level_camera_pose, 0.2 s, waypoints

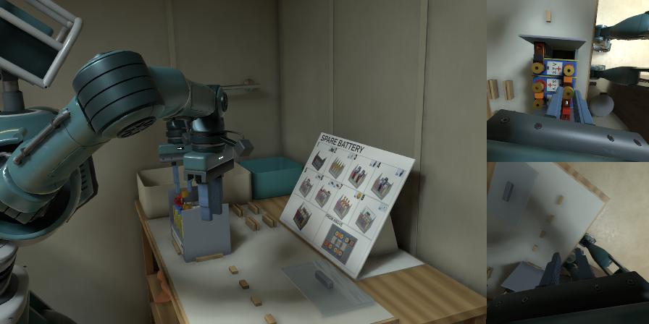R -74 288 813, -2 100 0, -43 -1 -90, 28. L -173 335 1134, 2 99 -14, -99 0 -17, 20. Base. Camera 1289, -1 23 97, 100 5 0
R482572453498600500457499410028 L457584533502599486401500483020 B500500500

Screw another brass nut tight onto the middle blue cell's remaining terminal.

L457586534503599487402500482000
